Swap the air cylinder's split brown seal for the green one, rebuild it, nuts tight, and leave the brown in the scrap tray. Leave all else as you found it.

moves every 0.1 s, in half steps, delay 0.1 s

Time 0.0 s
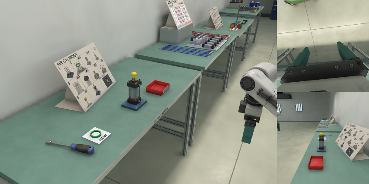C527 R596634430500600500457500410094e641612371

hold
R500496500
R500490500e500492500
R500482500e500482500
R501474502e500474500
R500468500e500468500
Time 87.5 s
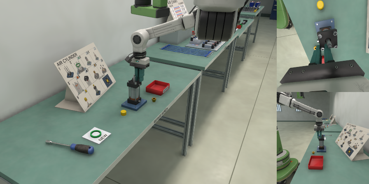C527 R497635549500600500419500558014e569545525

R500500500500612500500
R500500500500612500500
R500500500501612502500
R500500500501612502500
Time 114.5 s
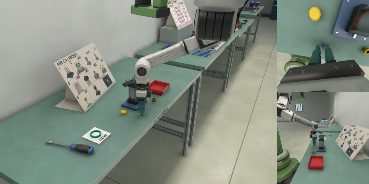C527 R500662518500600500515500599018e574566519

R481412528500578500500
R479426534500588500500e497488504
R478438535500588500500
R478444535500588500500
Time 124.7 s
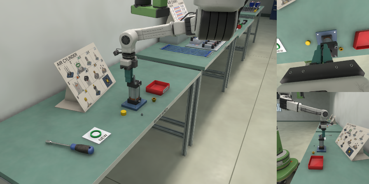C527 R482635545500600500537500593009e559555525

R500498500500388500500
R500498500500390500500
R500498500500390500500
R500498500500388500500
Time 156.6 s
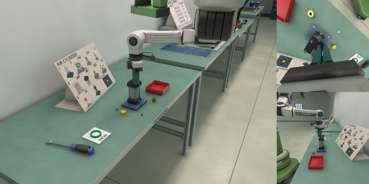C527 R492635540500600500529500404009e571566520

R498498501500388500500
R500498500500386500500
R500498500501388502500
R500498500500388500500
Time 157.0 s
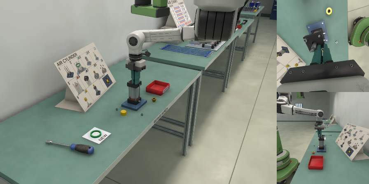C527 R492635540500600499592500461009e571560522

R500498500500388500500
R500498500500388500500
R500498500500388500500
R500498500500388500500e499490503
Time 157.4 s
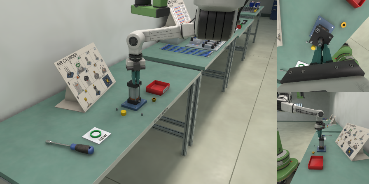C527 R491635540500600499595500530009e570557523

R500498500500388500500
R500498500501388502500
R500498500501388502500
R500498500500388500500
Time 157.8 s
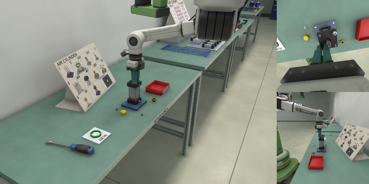C527 R491635540500600500544500590009e569555523

R500498500502388499500
R501498502502388499500
R501498502500390500500
R501498502500390500500e496494502
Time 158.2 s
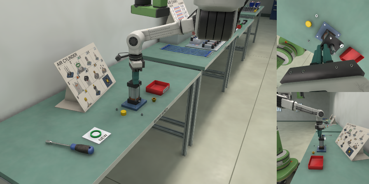C527 R491635540500600500466500594009e569551524

R501498502500388500500
R501498502500388500500
R501498502502388499500
R501498502502388499500
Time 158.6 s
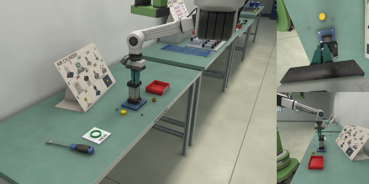C527 R491635540500600499409500541009e568550525

R501498502500388500500
R499498503500388500500
R499498503500388500500e500498500
R499498503501396502510
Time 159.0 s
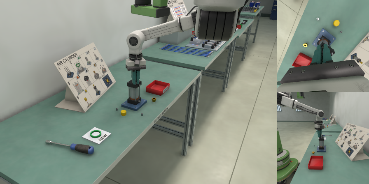C527 R492635540500600499407500462009e567547525

R499498503503434501505
R499498503502474499500
hold
R500500500500508500500
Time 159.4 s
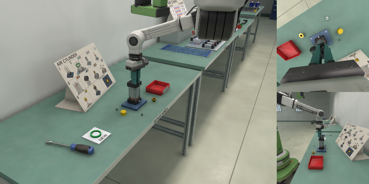C527 R491635540500600500430500429014e567547525

R500500500501546502500
R500500500501586502500
R499498498500608500500
R501498497500612500500
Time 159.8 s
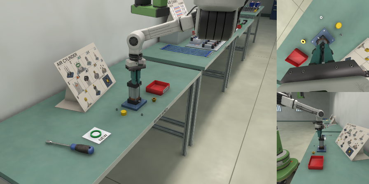C527 R491635540500600500407500463014e568547525

R500500500500612500500
R500500500500612500500
R500500500500612500500e507516496
R502500499500612500500
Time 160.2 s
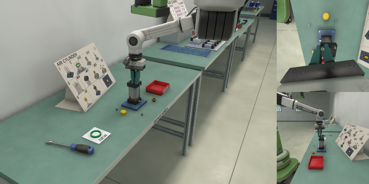C527 R491635540500600500409500542014e568548525

R502500499500612500500
R500498500501610502500
R500500500501610502500
R500500500500612500500
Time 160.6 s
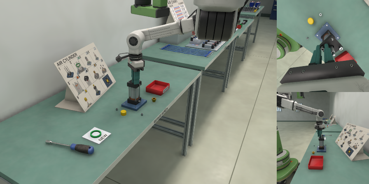C527 R492635540500600500476500597014e569551524

R500500500500612500500
R500498500500612500500
R502498499500612500500e506518494
R500500500500612500500
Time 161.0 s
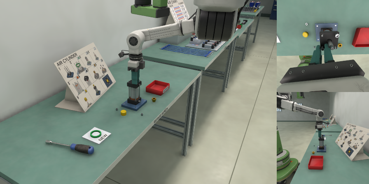C527 R492635540500600500545500589014e569553524

R499500498500612500500
R500500500500612500500
R500498500500612500500
R500498500500612500500
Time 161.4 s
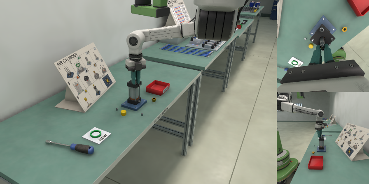C527 R491635540500600500596500529014e570557523

R500500500500612500500
R500500500500612500500
R502500499500612500500e501526493
R502498499500612500486
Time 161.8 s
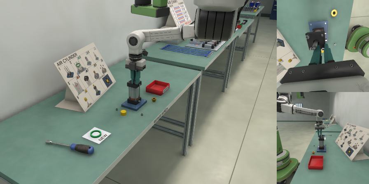C527 R491635540500600500587500451014e570560522

R500500500500610500500
R500498500500604500500
R499500498500568500500
hold
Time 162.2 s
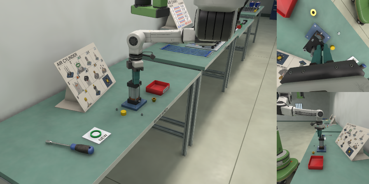C527 R492635540500600500530500405009e571564520

hold
hold
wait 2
R498500501500454500500
R498500501500410500500
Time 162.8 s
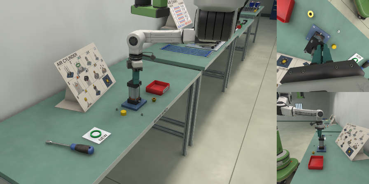C527 R492635540500600499528500404009e571564520

R498500501502388499500
R498500501501386502500
R498500501501386502500
R500500500500388500500
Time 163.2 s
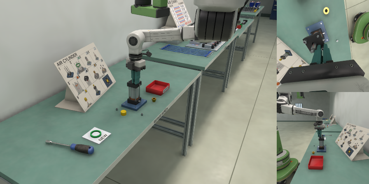C527 R492635540500600500582500443009e571561522

R500500500502388499500
R500500500500388500500e499488503
R500500500500388500500
R500500500500388500500
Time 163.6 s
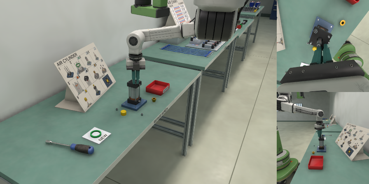C527 R491635540500600500595500530009e570556523

R500500500500388500500
R502500499500388500500
R502500499500388500500
R502500499500388500500
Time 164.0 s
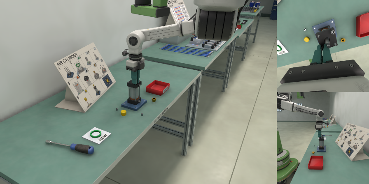C527 R491635540500600500553500585009e569554524

R502500499500388500500
R503500501500388500500e501492502
R503500501500388500500
R501500502502388499500
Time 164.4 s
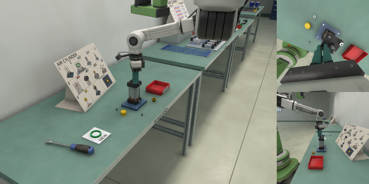C527 R491634540500600500466500594009e569551524

R501500502502388499500
R501500502502388499500
R501500502500388500500e498496501
R501500502500388500500
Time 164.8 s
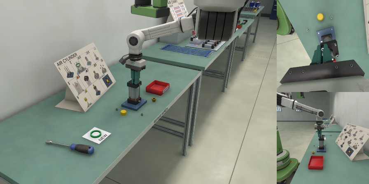C527 R491634540500600500408500540009e568548525

R502500504502390499500
R499500503502388499500
R499500503500388500500
R499500503500396500510
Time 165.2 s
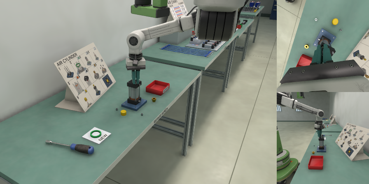C527 R492634540500600500404500471009e568547525

R499500503501434502505
R499500503503474501500
hold
R498500501500500500500
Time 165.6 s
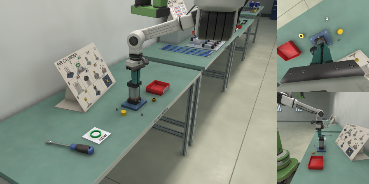C527 R492634540500600500430500429013e567546525

hold
R500498500500508500500
R500498500500546500500
R500500500500586500500e505512497
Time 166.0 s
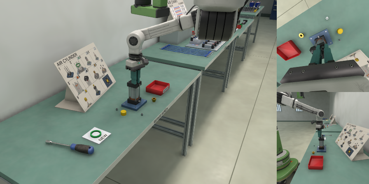C527 R491634540500600500428500430014e567546525

R502500499500606500500
R502500499500610500500
R500498500500612500500
R500500500500612500500
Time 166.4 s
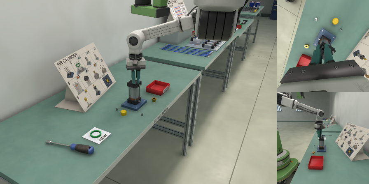C527 R492634540500600500400500501014e568548525

R500500500500612500500
R500500500500612500500
R500498500500612500500e505512497
R500498500501612502500
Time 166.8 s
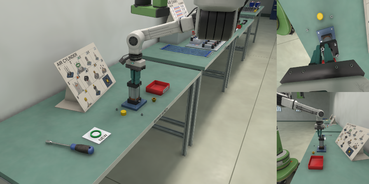C527 R491635540500600500425500566014e568549525

R500498500501612502500
R502500499500612500500
R499500498500612500500e503516496
R499500498500612500500
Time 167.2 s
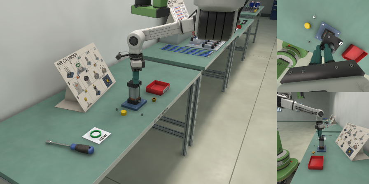C527 R492634540500600500506500600014e569552524

R500500500500612500500
R500500500500612500500
R500498500500612500500
R500498500500610500500
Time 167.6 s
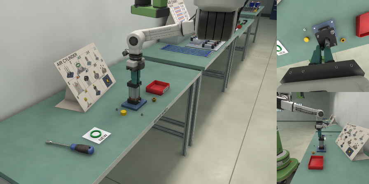C527 R491635540500600500569500572014e570554523

R500500500500610500500e503520494
R500500500500612500500
R502500499500612500500
R502498499500612500500
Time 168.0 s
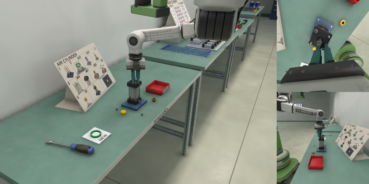C527 R491634540500600500600500490014e570559522

R499500498500612500500
R500500500500612500486
R500500500500612500500
R500500500500604500500
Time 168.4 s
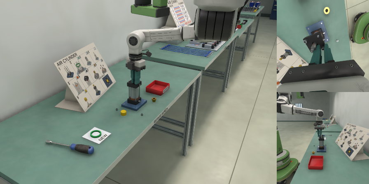C527 R491634540500600500570500428014e571561521

R500498500500566500500
R498498501500526500500
hold
hold
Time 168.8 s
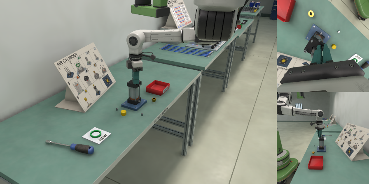C527 R492635540500600500527500404009e571564520

hold
hold
R498498501501454502500
R498498501501410502500
R498498501500388500500e498486505
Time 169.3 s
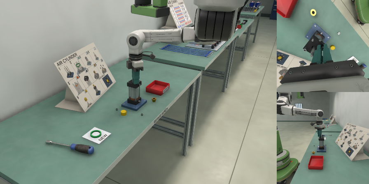C527 R492635540500600500545500411009e571563521

R498498501500386500500
R500498500500388500500
R500498500501388502500
R500498500501388502500
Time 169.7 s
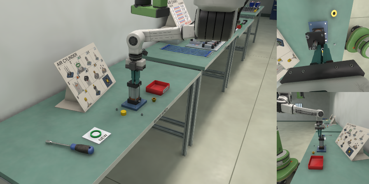C527 R492634540500600500598500481009e570559522

R500498500500388500500
R500498500500388500500
R500498500500388500500
R500498500502388499500
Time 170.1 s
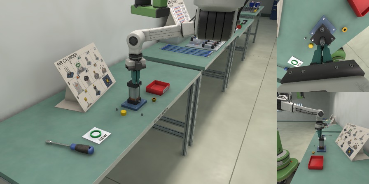C527 R491634540500600500587500549009e570556523

R500498500500388500500
R500498500500388500500
R500498500500388500500e501490502
R501498502500388500500
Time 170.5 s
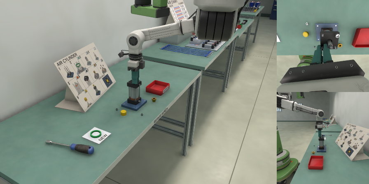C527 R491634540500600500525500597009e569552524

R501498502500388500500
R501498502500388500500
R501498502500388500500
R501498502500388500500
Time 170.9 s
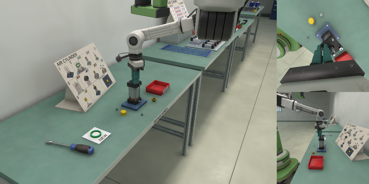C527 R491634540500600499447501585009e568550525

R501498502500388500500
R501498502502388499500e498496501
R501498502503390501500
R501498502500390500500
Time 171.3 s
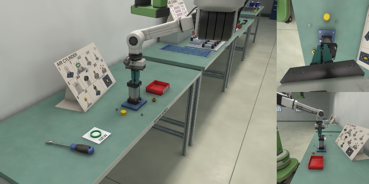C527 R492634540500600500402500520009e568548525

R501498502500388500500
R499498503500388500500
R499498503500396500510
R499498503500432500505
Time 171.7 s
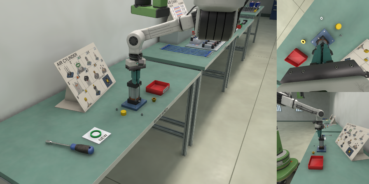C527 R492634540500600499422500437009e567546525

hold
hold
R500500500500508500500
R500500500500542500500
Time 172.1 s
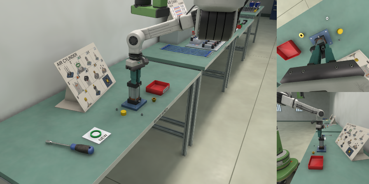C527 R491634540500600499430500429016e567546525

R502500499500580500500
R501500497502602499500e505512497
R499500498502606499500
R500500500501606502500
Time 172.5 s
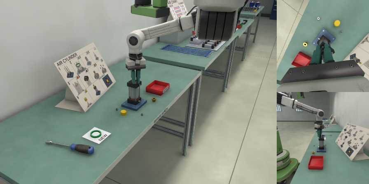C527 R491634540500600500401500487014e568548525

R501500502501606502500
R500498500500606500500
R499498498500606500500
R500500500500606500500
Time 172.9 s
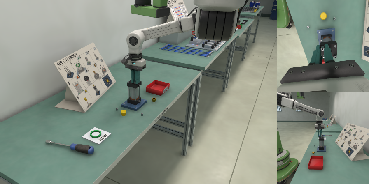C527 R491634540500600500414500552014e568549525

R502500499500604500500
R500498500500604500500
R500498500501606502500
R500500500501606502500e507516496
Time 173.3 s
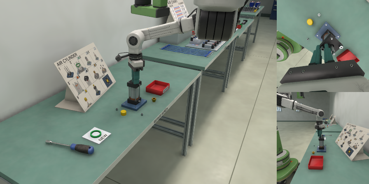C527 R491634540500600500473500596014e568550525

R502500499500606500500
R500500500500606500500
R500498500500606500500
R500500500500606500500
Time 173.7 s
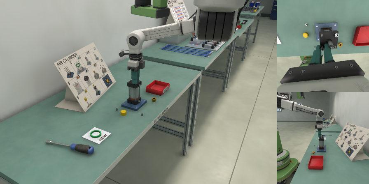C527 R491634540500600500547500588014e569553524

R500500500500606500500
R499500498500604500500e502520495
R499498498500604500486
R500498500500606500500
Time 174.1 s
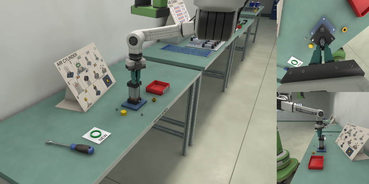C527 R491634540500600500595500531014e570555523

R500500500500600500500
R502500499500564500500
hold
hold
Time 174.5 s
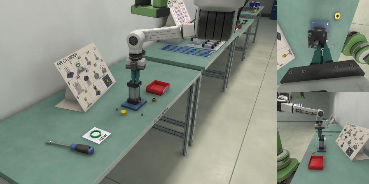C527 R492634540500600500597500475009e570558522

R500500500500500500500
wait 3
R500500500500454500500
R500500500500408500500
R500498500500386500500
